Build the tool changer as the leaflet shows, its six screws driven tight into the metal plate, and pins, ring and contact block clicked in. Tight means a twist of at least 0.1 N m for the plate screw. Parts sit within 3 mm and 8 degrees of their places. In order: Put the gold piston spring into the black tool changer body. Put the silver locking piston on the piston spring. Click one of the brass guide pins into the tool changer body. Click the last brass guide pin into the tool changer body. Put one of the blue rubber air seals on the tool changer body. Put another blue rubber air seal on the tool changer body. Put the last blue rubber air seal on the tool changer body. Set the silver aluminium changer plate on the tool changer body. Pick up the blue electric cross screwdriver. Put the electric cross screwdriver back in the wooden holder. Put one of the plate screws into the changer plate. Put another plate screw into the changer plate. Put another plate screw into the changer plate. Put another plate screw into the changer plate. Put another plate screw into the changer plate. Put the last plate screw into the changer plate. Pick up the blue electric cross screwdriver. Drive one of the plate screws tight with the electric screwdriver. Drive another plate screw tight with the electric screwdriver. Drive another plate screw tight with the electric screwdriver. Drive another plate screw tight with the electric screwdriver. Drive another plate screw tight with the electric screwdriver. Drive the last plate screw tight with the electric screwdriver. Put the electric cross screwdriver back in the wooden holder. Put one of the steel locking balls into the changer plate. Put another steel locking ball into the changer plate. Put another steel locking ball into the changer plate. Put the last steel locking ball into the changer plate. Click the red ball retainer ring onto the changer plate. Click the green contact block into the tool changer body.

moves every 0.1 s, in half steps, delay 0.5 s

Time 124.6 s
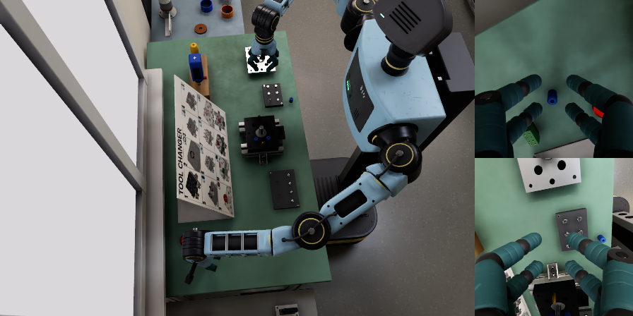C566 R517771460502600500600498491026t519479631i519521631m481521631r481479631e566713522 L470801293499600496407500537026t519521631i519479631m481479631r481522631e544733302

L504516501
hold
L503504500
hold
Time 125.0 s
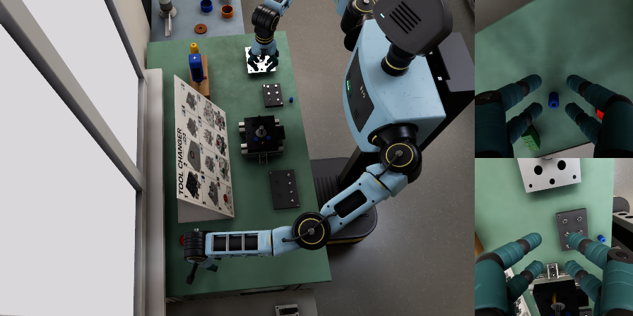C566 R517771460502600500600498491026t519479631i519521631m481521631r481479631e566713522 L470804294499600496407500537026t519521631i519479631m481479631r481522631e544734302

hold
hold
Lt500495500i500505500m500505500r500495500
hold
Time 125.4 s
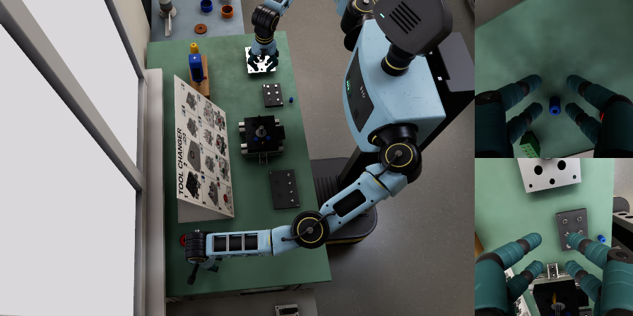C566 R517771460502600500600498491026t519479631i519521631m481521631r481479631e566713522 L470806294499600496407500537026t519521631i519479631m481479631r481522631e543735303

Lt500495500i500505500m500505500r500495500
Lt500495500i500505500m500505500r500495500
Lt500495500i500505500m500505500r500495500
Lt500495500i500505500m500505500r500495500
Lt500495500i500505500m500505500r500495500
Lt500495500i500505500m500500499r500500499
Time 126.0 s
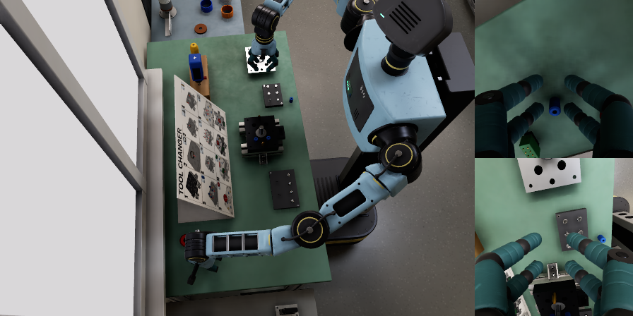C566 R517771460502600500600498491026t519479631i519521631m481521631r481479631e566713522 L470807294499600496407500537018t519517631i519483631m481482631r481518631e543735303

Lt500495500i500505500m500499500r500500499
Lt500495500i500505500
Lt500498500i500503500m500501500
Lt500497498i500504498m500506498r500494498
